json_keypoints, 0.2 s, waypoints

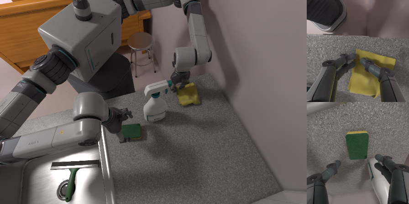R 475 -298 1002, 25 21 -95, -56 83 4, 81, tips 0 -50 145, 12 49 147, -12 48 147. L 568 24 933, 1 8 -100, 71 70 6, 9, tips 0 14 146, 12 -12 146, -12 -12 146. Camera 664 -423 1602, -23 41 -88, 88 47 -1
{"right": {"points": [444.9, -323.5, 1115.8, 502.7, -339.9, 1000.3, 446.4, -256.0, 1004.5], "thumb": [0.0, -49.7, 145.4], "index": [11.5, 48.6, 146.8], "middle": [-11.5, 48.4, 146.8]}, "left": {"points": [566.5, 14.7, 1052.3, 578.4, 34.1, 933.5, 557.9, 13.7, 931.7], "thumb": [0.0, 13.7, 145.5], "index": [11.5, -12.5, 146.2], "middle": [-11.5, -12.2, 146.5]}}

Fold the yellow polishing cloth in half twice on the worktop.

{"right": {"points": [445.2, -323.5, 1115.6, 503.0, -340.0, 1000.0, 446.6, -255.9, 1004.2], "thumb": [0.0, -49.9, 145.4], "index": [11.5, 49.0, 146.8], "middle": [-11.5, 48.7, 146.8]}, "left": {"points": [565.6, 13.1, 1062.3, 578.9, 33.9, 943.7, 555.6, 10.8, 941.6], "thumb": [0.0, 15.4, 146.1], "index": [11.5, -14.4, 146.8], "middle": [-11.5, -14.6, 147.1]}}
